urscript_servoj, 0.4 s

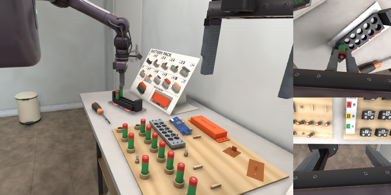R joints 1 127 6 125 -72 33 132, 363 -361 333, 0 0 -100, 0 -100 0, 110. L joints 99 55 -123 83 -65 8 -92, 510 383 108, 0 0 -100, -49 -87 0, 17. Torso joints 840. Base. Camera 118 -520 389, 49 81 -34, 86 -50 5
servoj([0.0141, 2.2087, 0.1023, 2.1851, -1.2485, 0.5731, 2.3101]) # right
rq_move(0) # right
servoj([1.7246, 0.9634, -2.1433, 1.4409, -1.1335, 0.1437, -1.6027]) # left
rq_move(216) # left
set_torso([0.840])
set_base([0.000, 0.000, 0.0000])

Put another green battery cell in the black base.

servoj([1.7059, 0.9549, -2.1472, 1.4226, -1.1154, 0.1450, -1.6169]) # left
rq_move(255) # left
